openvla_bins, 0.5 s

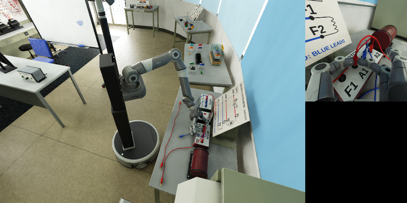R 406 221 1155, 34 85 -41, -93 25 -26, 6, tips 0 -17 157, 30 95 176, 0 12 160, -30 95 176. Base. Camera 1062, -3 -71 -70

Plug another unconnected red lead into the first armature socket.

128 137 137 128 128 128 0 128 130 126 128 128 128 128 125 125 128 128 128 128 128 128
